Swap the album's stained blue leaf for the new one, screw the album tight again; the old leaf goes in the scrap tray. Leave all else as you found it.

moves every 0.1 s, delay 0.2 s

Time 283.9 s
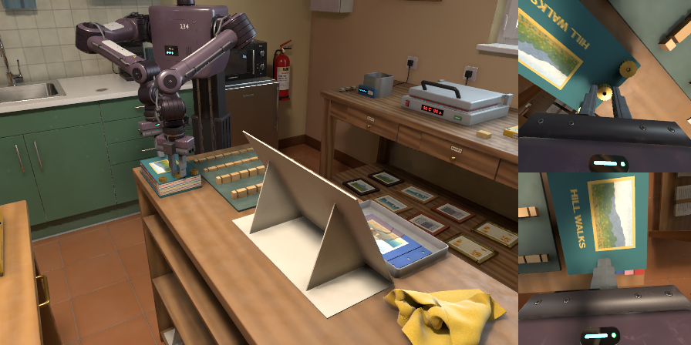C525 R409632567509599485414500449000e345537615 L431633529500600500582500443024e480527575

L499500502500558500500e497504499
L499500502500559500500e496503499
L499500502500558500514e495501500
L499500502500558500509
L499500502500555500500
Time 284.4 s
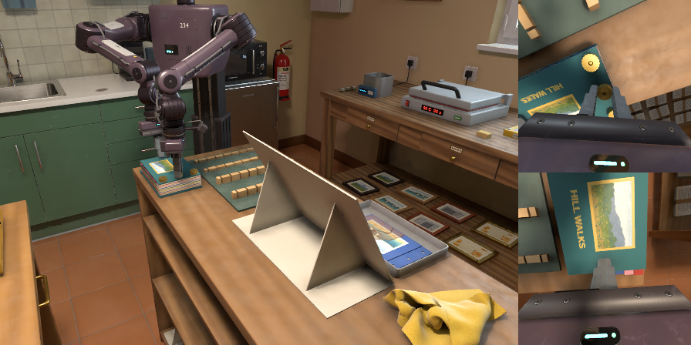C525 R409633567509599485414500449000e345537615 L432633529500600500484500401024e480527575

L499500502500518500500
L500499501500471500500
L501498501500447500500
L500499502500442500500
L500499502500442500500
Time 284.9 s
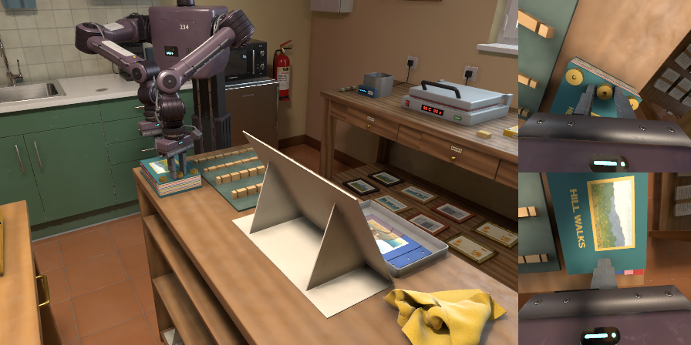C525 R409633567509599485414500449000e345537615 L431633529500600500452500413033e479526575

L499499502500442499500
L499499502500442499500
L500499501499442500500
L500499501499442500500
L500499502500442500500
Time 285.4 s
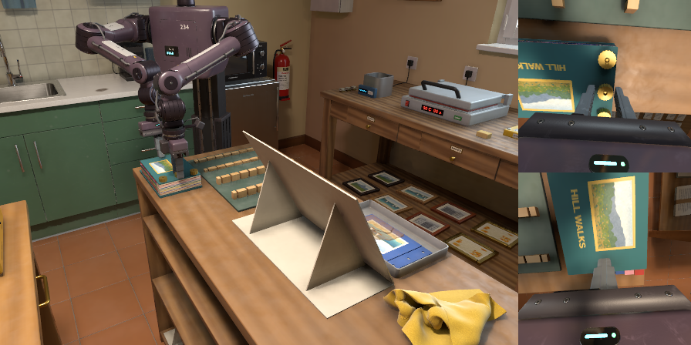C525 R409633567509599485414500449000e345537615 L431633529500600500558500418033e482534574

L500499502500442500500e497504501
L500499502500442500500e495500499
L499498502500443500500e495501499
L499500502500442499500e493500500
L499499501500442499500e493500500
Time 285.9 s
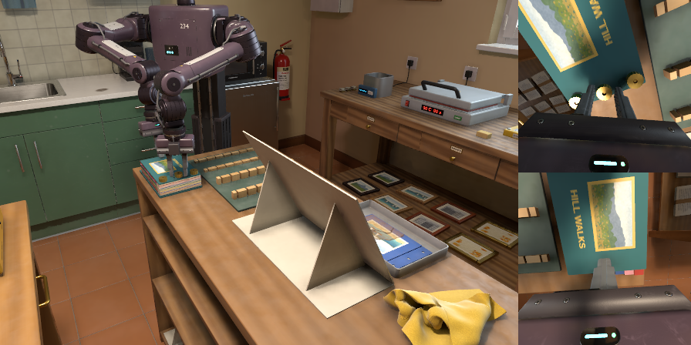C525 R409633567509599485414500449000e345537615 L431633529500600500599500516033e484538575

Re500500500 L499498501499442500500e496500500
L500498502499442500500e497500500
L500499502500442500500
L501501502500442500500e495502500
L500500502500442500500
